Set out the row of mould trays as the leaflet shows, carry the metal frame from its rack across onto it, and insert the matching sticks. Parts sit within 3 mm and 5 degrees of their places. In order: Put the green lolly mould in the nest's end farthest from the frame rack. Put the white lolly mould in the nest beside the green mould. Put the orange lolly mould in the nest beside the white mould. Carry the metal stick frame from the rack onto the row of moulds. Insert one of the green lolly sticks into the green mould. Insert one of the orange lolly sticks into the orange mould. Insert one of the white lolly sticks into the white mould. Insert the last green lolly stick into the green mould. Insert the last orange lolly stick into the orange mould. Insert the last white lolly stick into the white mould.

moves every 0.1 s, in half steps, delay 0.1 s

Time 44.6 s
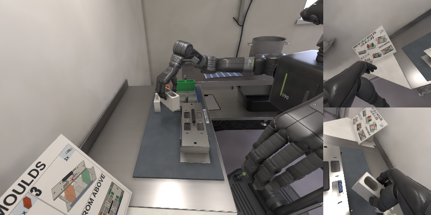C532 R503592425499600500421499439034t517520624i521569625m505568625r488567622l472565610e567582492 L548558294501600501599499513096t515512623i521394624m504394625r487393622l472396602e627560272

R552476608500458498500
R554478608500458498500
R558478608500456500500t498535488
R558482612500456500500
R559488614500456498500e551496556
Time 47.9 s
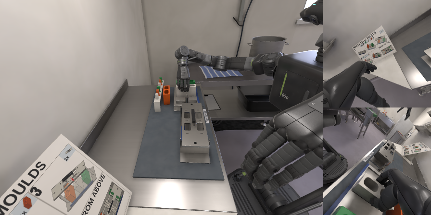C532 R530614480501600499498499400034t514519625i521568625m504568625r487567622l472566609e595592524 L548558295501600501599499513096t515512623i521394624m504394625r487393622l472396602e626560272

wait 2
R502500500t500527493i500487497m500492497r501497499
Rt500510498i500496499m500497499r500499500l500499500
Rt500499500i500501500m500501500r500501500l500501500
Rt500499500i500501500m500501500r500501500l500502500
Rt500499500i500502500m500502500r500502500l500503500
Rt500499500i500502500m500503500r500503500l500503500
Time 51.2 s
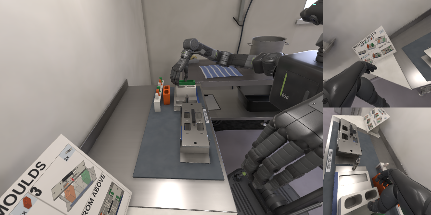C532 R522601480501600499423500436060t515509625i522584626m504584625r487584622l472587609e601586529 L548558295501600501599499513096t515512623i521394624m504394625r487393622l472396602e626560272

R488498500500544500500
R488500500500542500500
R486498500500542500500
R486500498500544500500
R486500498502544500500
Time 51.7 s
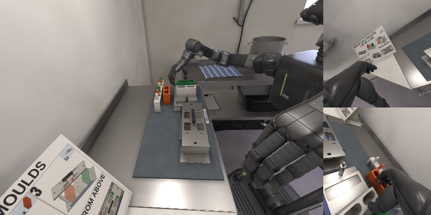C532 R519601480501600499407500464060t515509625i522584626m504584625r487584622l472587609e600586528 L548558295501600501599499513096t515512623i521394624m504394625r487393622l472396602e626560272

R488500500502544502500
R488498501502542502500
R488500500500544500500
R486500498500544500500
R486502500500544500500
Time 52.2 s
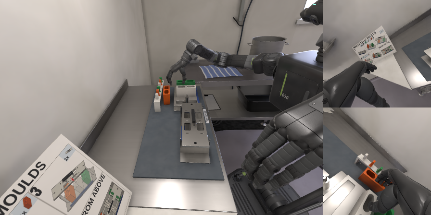C532 R515602480500600499400500499060t515509625i522584626m504584625r487584622l472587609e596586526 L548558295501600501599499513096t515512623i521394624m504394625r487393622l472396602e626560272

R486500500500542500500
R488500500502542500500e471498477
R488498500502544500500e471496477
R488498500502544500500
R488500500500544500500
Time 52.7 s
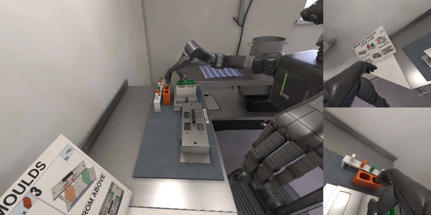C532 R511602480500600500407500538060t515509625i522584626m504584625r487584622l472587609e588586519 L548558295501600501599499513096t515512623i521394624m504394625r487393622l472396602e626560272

R486500502500542500500
R486500502500542502500
R488500501502544500500
R490500499502544500500e468492468
R490498499502544500500e470478471
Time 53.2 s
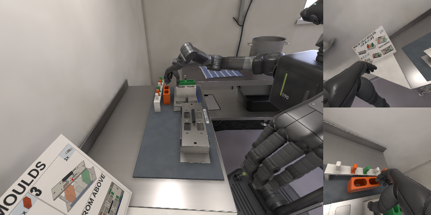C532 R508603480500600500424500565060t515509625i522584626m504584625r487584622l472587609e582587513 L548558295501600501599499513096t515512623i521394624m504394625r487393622l472396602e626560272

R488498500500542500500e475466477
R488498500500542500500e474466473
R486500500500544500500e476458473
R486500500502544500500e478448472
R486500500502542502500e481440474
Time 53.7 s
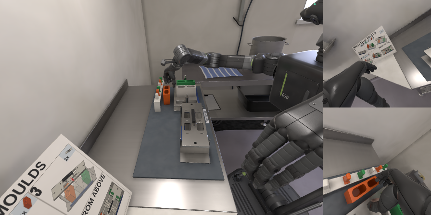C532 R505603480501600500455500589060t515509625i522584626m504584625r487584622l472587609e574577505 L548558295501600501599499513096t515512623i521394624m504394625r487393622l472396602e626560272

R488500501500542502500e478442469
R488502500500542500500e479448464
R488500501500544500500e479454458
R488500500500540500500e478462456
R488496501500536502500e481466458
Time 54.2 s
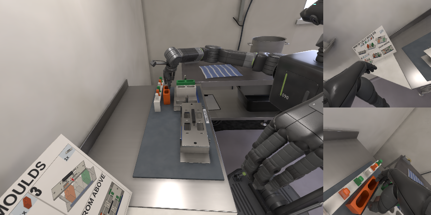C532 R502604480500600501485499599060t515509625i522584626m504584625r487584622l472587609e571567499 L548558294501600501599499513096t515512623i521394624m504394625r487393622l472396602e626560272

R490498501500526500500e486478466
R494496501500518500500e489484473
R498500500500510500500
hold
hold
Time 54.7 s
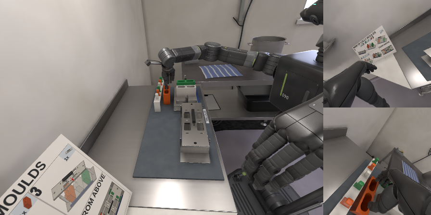C532 R500604480500600501503499600060t515509625i522584626m504584625r487584622l472587609e568562492 L548559294501600501599499513096t515512623i521394624m504394625r487393622l472396602e626560272

hold
hold
hold
hold
R502500504
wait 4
Rt500495500i500507499m500503500r500501500
Rt498480498i500523494m500516497r500509499l500503499
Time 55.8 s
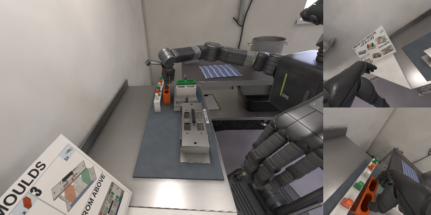C532 R500604480500600501503499600060t515509625i522585626m504584625r487584622l472587609e568562492 L548558294501600501599499513096t515512623i521394624m504394625r487393622l472396602e626560272

Rt499467491i499531490m500532491r500520497l499512495
Rt500465485i499535484m500539485r500532491l499524488
Rt499475485m500527488r501532487l498531479
Rt500487490i500513491m500514492r500526486l499522483
Rt501495495m500506496l499511489
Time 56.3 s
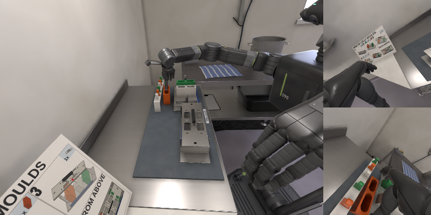C532 R500604480500600501503499600096t515469612i521625611m504624612r487616614l471612597e568562492 L548558294501600501599499513096t515512623i521394624m504394625r487393622l472396602e626560272

Rt501498497l499505494
Rl499504495
R502506500
R500518500e500500498
R500532502
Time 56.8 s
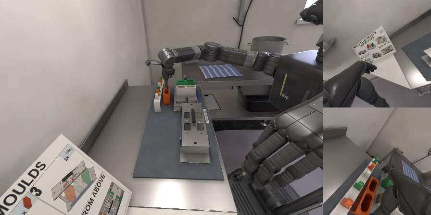C532 R500604480500600501503499600096t515464606i521629607m504630608r487631605l470624584e568562492 L548558294501600501599499513096t515512623i521394624m504394625r487393622l472396602e626560272

R500540504e502498502
R502542504e502496502
R502536504
R502526502
R504522501
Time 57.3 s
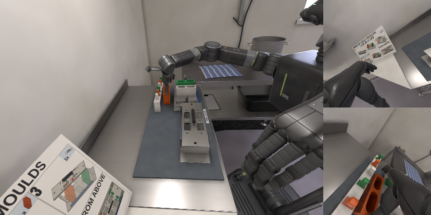C532 R500614480500600501503499600096t515464606i521629607m504630608r487631605l469625584e568563492 L548558294501600501599499513096t515512623i521394624m504394625r487393622l472396602e626560272

R502512502
hold
hold
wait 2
Rt500503503i500498503m500497503r500497503l501497504
Rt500508507i500492507m500491507r500491507l502493508
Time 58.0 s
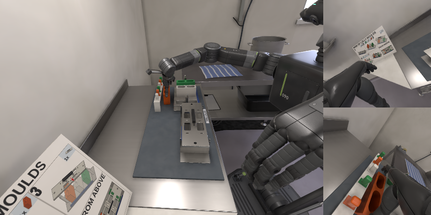C532 R500616480500600501503499600096t515464606i521629607m504630609r487630605l469625584e568564493 L548558294501600501599499513096t515512623i521394624m504394625r487393622l472396602e626560272

Rt500511510i500489510m500488510r500487510l502489511
Rt500510508i500487509m500488509r500487509l501489510
Rt500498499i500487508m500488508r500488508l501489509
Rt500496496i500492505m500496502r500495504l500496503
Rt500502500i500498501m500502498
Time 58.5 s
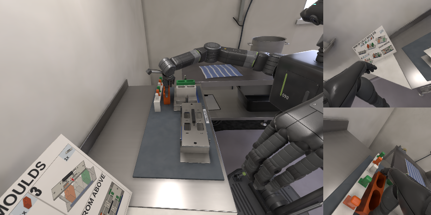C532 R500616480500600501503499600096t515469612i521615619m504613622r487612619l472609599e568564493 L548558294501600501599499513096t515512623i521394624m504394625r487393622l472396602e626560272

Rt500504502m500503497
Rt500507505i500497501m500499500r500497501l500498502
Ri500495502
Rt500502501i500494503
Rt500502501i500492504m500497502r500497502l500497502
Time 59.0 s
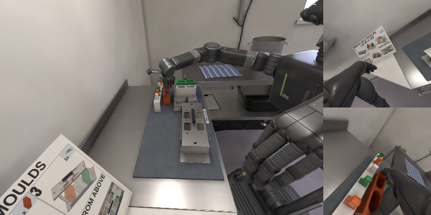C532 R500616480500600501503499600096t515475615i521615619m504614620r487610619l472608600e568564493 L548558294501600501599499513096t515512623i521394624m504394625r487393622l472396602e626560272

R502498502
R502488502
R502474502498498500500t499501500i500491503
R502452502498492500500
R500434502498482500500t499503501i500492503m500497501r500498500l500498501
R502426500500470500500t500507503i500497501
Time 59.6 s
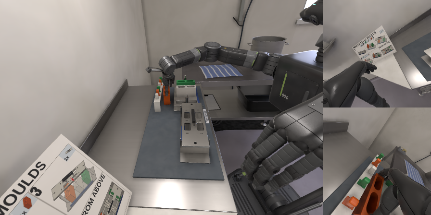C532 R500610480500600501500499600096t515476616i521607622m504611622r487608621l472606601e569561494 L547558294501600501599499513096t515512623i521394624m504394625r487393622l472396602e626560272

R502428500500462500500t501508504i500499501m500497501r500501500l500501500
R502500502500502500500t501507503i500499501m500498501r500502500
Rt500506502i500497501m500498501
Rt500507502i500496501m500497501
Rt500508503i500494503m500495502
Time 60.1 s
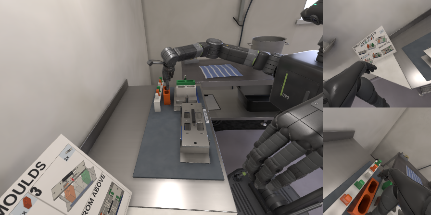C532 R500605480501600501492499600096t515485620i521604624m504608623r487608621l472604602e569560494 L548558294501600501599499513096t515512623i521394624m504394625r487393622l472396602e626560272

Rt500511504m500495502
R504498501t500494499i500506498m500503500r500501499
Rt500487496i500513494m500510496r500506496l500506496
Rt500483493i500517491m500512494r500510494l500511492
Rt501483491i500519488m500517489r500512492l499515488
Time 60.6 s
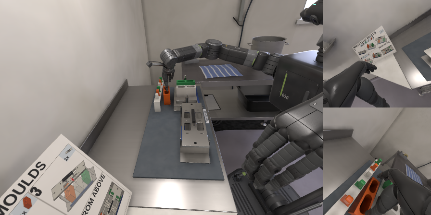C532 R500605480500600501493499600096t515484620i521607624m504610623r487612619l472607600e569560494 L548558294501600501599499513096t515512623i521394624m504394625r487393622l472396602e626560272

Rt501485490i500516488m500511492r500514490
Rt498491493i500511491m500511492
Rt499497497r500506495l499504496
Rt500499498l499504496
Rl499504496
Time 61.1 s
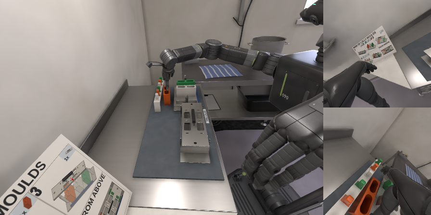C532 R499605480500600501493499600096t514467610i521626610m504627612r487627608l471619590e569560494 L548558294501600501599499513096t515512623i521394624m504394625r487393622l472396602e626560272

hold
hold
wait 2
R502506498500502500500e499492494
R503518494500506500500e497494490
R503530492500508500500e494496487
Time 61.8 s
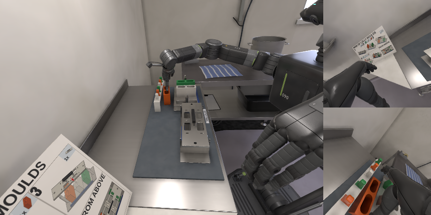C532 R499606480500600501494499600096t515466609i521627610m504628611r487628607l470622587e569559494 L548558294501600501599499513096t515512623i521394624m504394625r487393622l472396602e626560272

R503540492500508500500
R501536496500506502500
R502534500
R502522504
hold
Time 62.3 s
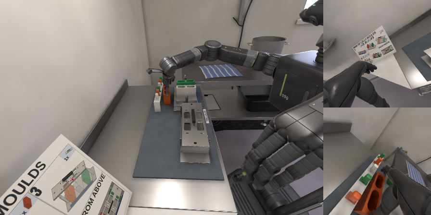C532 R500615478500600501499499600096t515466609i521627610m504628611r487628607l470622587e568561492 L548558294501600501599499513096t515512623i521394624m504394625r487393622l472396602e626560272

hold
R502498500
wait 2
Ri500499501m500498501r500499501l501498502
Rt500506505i500494505m500493505r500493506l501493507
Rt500511508i500488509m500488509r500488509l501489510
Rt500511508i500488509m500488509r500487509l500488510
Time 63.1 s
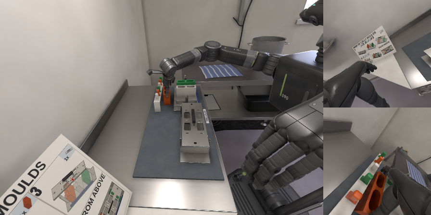C532 R500616478500600501499499600096t515469611i521623613m504623614r487624611l472616593e568562492 L548558294501600501599499513096t515512623i521394624m504394625r487393622l472396602e626560272

Rt500505505i500488508m500488508r500487508l500495504
Rt500496497i500498500m500501499r500497502l500501499
Rt500505502i500493502m500500498
Rt500519507i500490502m500498498
Rt501527509i499487504m500493501
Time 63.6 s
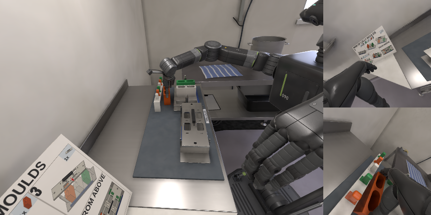C532 R500616478500600501499499600096t515475617i521615618m504616619r487613618l473607600e568562492 L548558294501600501599499513096t515512623i521394624m504394625r487393622l472396602e626560272

Rt501522507i499487504
Rt501526506i499480507m500488504r500494503l499498501
hold
Ri500479507m500487504l499498501
Rt500525506r500498501
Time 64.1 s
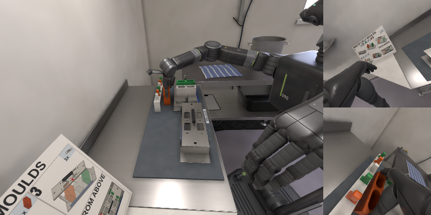C532 R500616478500600501499499600096t516481619i521614619m504613620r487609620l473603603e568562492 L548558294501600501599499513096t515512623i521394624m504394625r487393622l472396602e626560272

hold
hold
Rt498524505
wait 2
R500488504i499476507m500486503
R501474506498498500500
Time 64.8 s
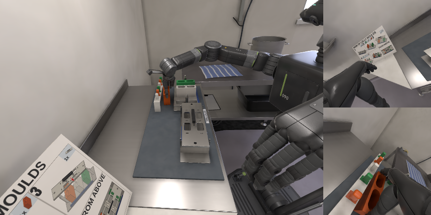C532 R500615478500600501499499600096t516482620i521616618m504614621r487607621l473601604e568562492 L548558294501600501599499513096t515512623i521394624m504394625r487393622l472396602e626560272

R500452504498492500500t497522504
R502438504500484500500
R502430500500472500500
R502430500500464500500t497520504i500476508m501484503
R500432500500460500500
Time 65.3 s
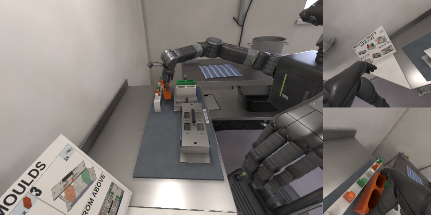C532 R499602478500600500483500599096t516482620i521616618m503615621r487607621l473601604e571556495 L548558294501600501599499513096t515512623i521394624m504394625r487393622l472396602e626560272

R502434502500458500500i500474508e525466525
R504438500500456500500
R508438499500456500500
R514440496500458502500
R519440494498458502500
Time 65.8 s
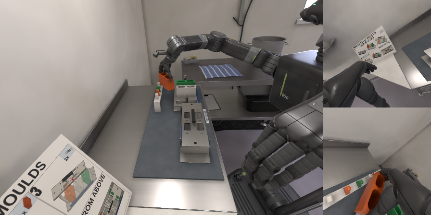C532 R500590478500600501453499588096t515482620i522616619m504615621r487607621l473601604e576550500 L548558294501600501599499513096t515512623i521394624m504394625r487393622l472396602e626560272

R532454484498458500500t498519504i498474508
R543468476498456500500
R551492471500458500500
R551508473500458500500e533508540
R549524476500458500500e533514540
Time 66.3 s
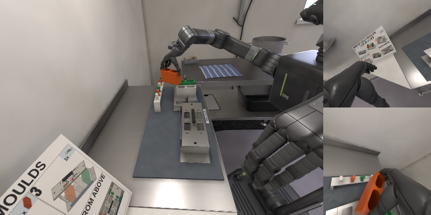C532 R508582473499600500426499567096t515482620i522616619m504614621r487607621l473601604e583549509 L548558294501600501599499513096t515512623i521394624m504394625r487393622l472396602e626560272

R548532478500458500500t499519504i498474507m500484503e533520540
R545534476500458500500e531524538
R545534474500458500500e531526536
R545534476498456500500e530526532
R546538478498458498500
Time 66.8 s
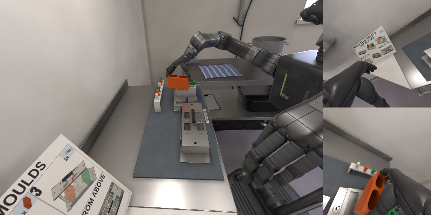C532 R518590467499600501407499537096t515481620i521615619m504614622r487607621l473602604e591553519 L548558295501600501599499513096t515512623i521394624m504394625r487393622l472396602e626560272

R540536481500460498500
R536538481500464500500t498518504i499474507
R530542484500472500500
R525546487498484500500
R515542492
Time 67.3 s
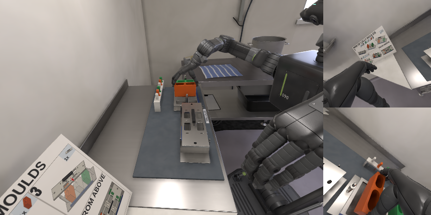C532 R527600463499600500400499509096t515481620i521615619m504613622r487607621l472602604e597560525 L548558295501600501599499513096t515512623i521394624m504394625r487393622l472396602e626560272

R508534497
R502518500500500500500
R502506500
hold
hold
hold
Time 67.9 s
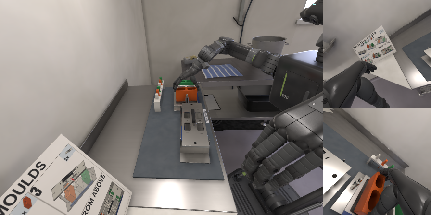C532 R528607462499600500400499508096t515481620i521615619m504613622r487607621l472602603e598563526 L548558295501600501599499513096t515512623i521394624m504394625r487393622l472396602e626560272

hold
R502494500
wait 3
R502502498496498502500i499473507m501484503
R503508496493498505500
R506514497493498505500
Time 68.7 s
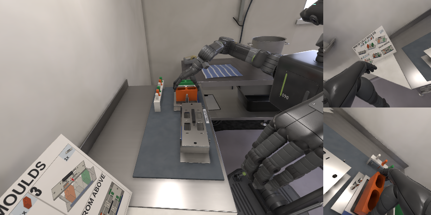C532 R528607461498600499400499507096t515481620i521615619m504613622r487607621l472603603e598563527 L548558294501600501599499513096t515512623i521394624m504394625r487393622l472396602e626560272

R506514499
R504516500
R502516498
R502516500
R502514500
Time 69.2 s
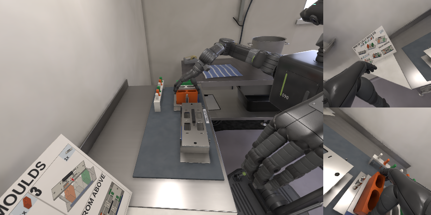C532 R528611461497600496400497507096t515481620i522615619m504613622r487607621l472603603e599565527 L548558295501600501599499513096t515512623i521394624m504394625r487393622l472396602e626560272

R502508500
R502502500
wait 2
Rt500510503i499486505m501492502
Rt501500500i500500501m500500501l500500501
Rt500499499i500501499m500501499r500501499l500501500
Rt499498499i500500499m500501499r500502499l500501499
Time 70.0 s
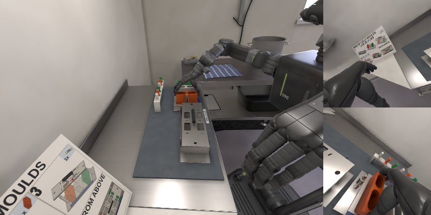C532 R528613461497600496400497507096t516480619i522617619m504615622r487607621l472603603e599566527 L548558295501600501599499513096t515512623i521394624m504394625r487393622l472396602e626560272

Rt499498499i500500499m500501498r500503498l500502499
Rt499498499i500502499m500502498r500504498l500503498
Rt504493494i500507494m500508493r500511493l500510493
Rt500488491i500511490m500512490r500514491l498517486
Ri500508493
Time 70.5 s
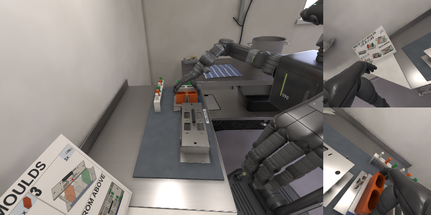C532 R528613461497600496400497507096t516477617i522620616m504618619r487613618l473605601e599566527 L548558295501600501599499513096t515512623i521394624m504394625r487393622l472396602e626560272

Rt497492493r500508494
Ri499500500r500506495l499504496
Rl499504495
R502494500l499504495
R502484502e504486500
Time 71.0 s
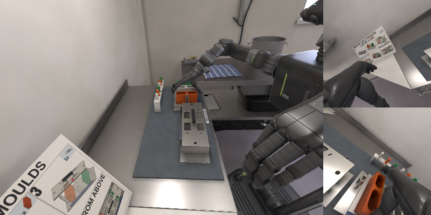C532 R528613461497600496400497507096t515465608i521628609m504628610r487628607l471621588e599566527 L548558295501600501599499513096t515512623i521394624m504394625r487393622l472396602e626560272

R500462500e502484500
R500438496e497476494
R501428476500498500500e482472482
R501428445502496500500e462460467
R499446415502494498500e443454449
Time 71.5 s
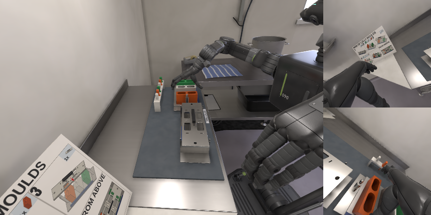C532 R528603459497600496400497506096t515465608i521628609m504628610r487629606l471621588e598562526 L548558295501600501599499513096t515512623i521394624m504394625r487393622l472396602e626560272

R499466395502494498500
R500486387502494498500
R501492383502494500500
R501496383502494500500
R501496383502494500500e440466405
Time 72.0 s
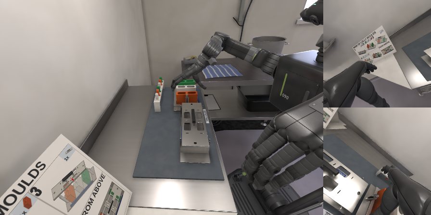C532 R528596436498600498400498502096t515465608i521628609m504628610r487629606l471621588e583553511 L548558294501600501599499513096t515512623i521394624m504394625r487393622l472396602e626560272

R502496385
R500494385502494500500
R500496391
R498496404500494500500
R498496424500496500500
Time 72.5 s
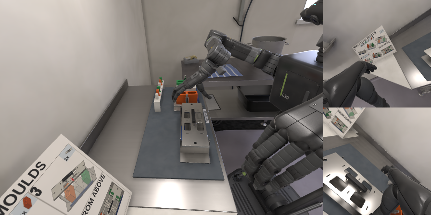C532 R528595408499600500400499497096t515465608i521628609m504628610r487629606l471621588e570547487 L548558294501600501599499513096t515512623i521394624m504394625r487393622l472396602e626560272

R500496450e488492449
R502498471e494492468
hold
hold
hold
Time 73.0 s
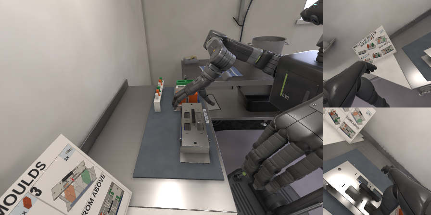C532 R528595396499600500400499495096t515465608i521628609m504628610r487629606l471621588e567545476 L548558294501600501599499513096t515512623i521394624m504394625r487393622l472396602e626560272

hold
hold
hold
R500498504
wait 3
R502506502t500503503i500497503m500497503r500497502l501496504
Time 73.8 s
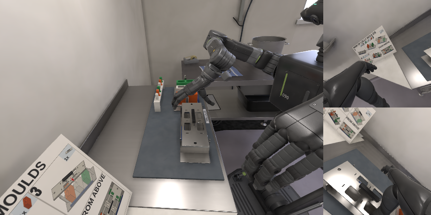C532 R527595396499600500400499495096t515465608i521628609m504628610r487629606l471621588e567545476 L548558294501600501599499513096t515512623i521394624m504394625r487393622l472396602e626560272

R504514501t500510507i500491507m500491507r500491507l501492508
R504528501t500513509i500487510m500487510r500488509l501488510
R502536502i500487509m500487509r500489509l500488509
R502538502i500487508m500487508r500489508l500490507
R502532502t500503502i500487507m500487505r500488506l500490506
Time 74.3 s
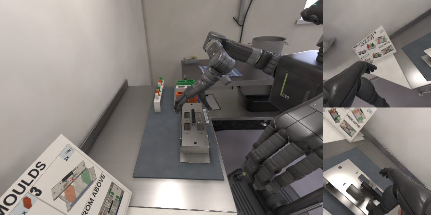C532 R528600396499600500400499495096t515477617i521616619m504616620r487617615l472609599e566548476 L548558294501600501599499513096t515512623i521394624m504394625r487393622l472396602e626560272

R504526501t500503502i500487505m500487503r500486504l500492504
R502518502t500505503i500487502m500488501r500487502l500494503
R502510502t500508504i500489500m500488500r500489500l500498501
Rt500509504m500488500r500488500
Rt500511503i500492499m500488500r500488500
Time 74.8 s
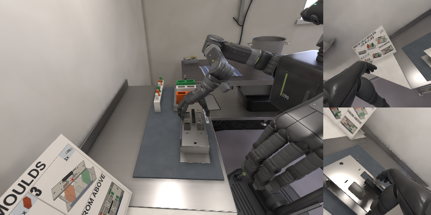C532 R528606396499600500400499495095t515484621i521594626m504596625r487598622l472597606e565551476 L548558294501600501599499513096t515512623i521394624m504394625r487393622l472396602e626560272

Rt500511502i500488500m500488500r500487500
Rt500508500i500488500m500489500r500488500
Rt500510500i500495500m500495500r500495500
Rt500511500i500495500m500496500r500496500
Rt500512500
